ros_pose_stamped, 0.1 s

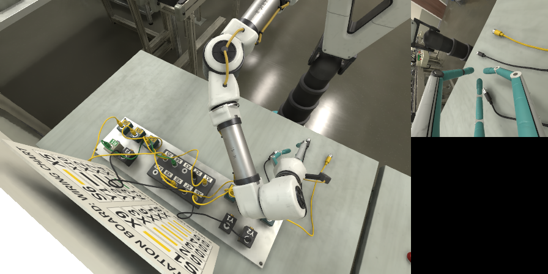R 404 -3 59, -78 10 -62, 61 -8 -78, 25, tips 0 -22 200, 15 8 200, -15 9 200. Base. Camera 771 -139 688, -40 -22 -89, -46 89 -2
pose: {position: {x: 0.4039, y: -0.0026, z: 0.0591}, orientation: {x: -0.677, y: -0.592, z: 0.289, w: 0.327}}
gripper: {position: 0.0248}
thumb: {thumb_x: 0.0000, thumb_y: -0.0219, thumb_z: 0.1996}
index: {index_x: 0.0149, index_y: 0.0085, index_z: 0.1998}
middle: {middle_x: -0.0150, middle_y: 0.0087, middle_z: 0.1998}
base: {forward: 0.0000, left: 0.0000, turn_left: 0.000}

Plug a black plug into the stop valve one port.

pose: {position: {x: 0.3681, y: 0.0379, z: 0.0492}, orientation: {x: -0.634, y: -0.638, z: 0.311, w: 0.307}}
thumb: {thumb_x: 0.0000, thumb_y: -0.0217, thumb_z: 0.1996}
index: {index_x: 0.0147, index_y: 0.0077, index_z: 0.1994}
middle: {middle_x: -0.0143, middle_y: 0.0080, middle_z: 0.1994}
base: {forward: 0.0000, left: -0.0002, turn_left: 0.001}
